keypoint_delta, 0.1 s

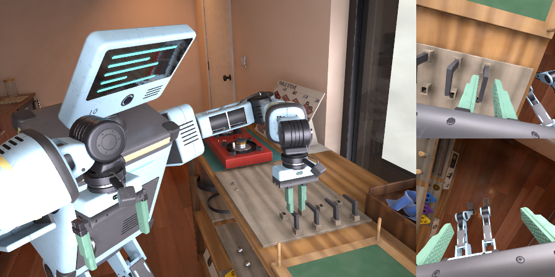R -195 371 502, 0 100 0, -63 0 -78, 110. L 202 490 774, 2 100 -7, -97 0 -25, 24. Base. Camera 1479, -3 33 94, 100 8 0

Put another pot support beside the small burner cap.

R499499500501500500501500500 L500504500500500500500500500 B500500500
